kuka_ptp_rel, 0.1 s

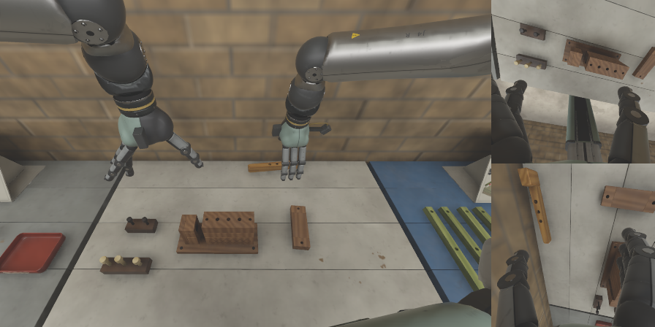R joints 121 38 -121 106 -69 11 -20, 565 -217 238, 17 -1 -98, -98 6 -17, 126, tips 0 -75 145, 23 74 147, 0 74 147, -23 74 147. L joints 135 25 -114 110 -73 36 -98, 473 111 346, 0 0 -100, 0 -100 0, 126, tips 0 76 145, 23 -103 129, 0 -74 147, -23 -103 129. Torso joints 756. Base. Camera 134 -14 683, 68 -12 -73, -17 -99 0

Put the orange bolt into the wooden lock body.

R: PTP_REL {A1 -0.96, A2 -0.53, A3 -0.34, A4 -1.19, A5 0.68, A6 -0.43, A7 -0.55}
R: GRIP(123.8)
R: SET_thumb({thumb_x 0.0, thumb_y 3.0, thumb_z 0.0})
R: SET_index({index_x 0.0, index_y -3.0, index_z 0.0})
R: SET_middle({middle_x 0.0, middle_y -3.0, middle_z 0.0})
R: SET_ring({ring_x 0.0, ring_y -3.0, ring_z 0.0})
L: PTP_REL {A1 0.67, A2 0.28, A3 -1.55, A4 1.02, A5 1.67, A6 -0.20, A7 2.07}
L: GRIP(123.5)
L: SET_thumb({thumb_x 0.0, thumb_y -4.1, thumb_z 0.1})
L: SET_middle({middle_x 0.0, middle_y 4.0, middle_z 0.0})
SET_torso({t1 1.0})
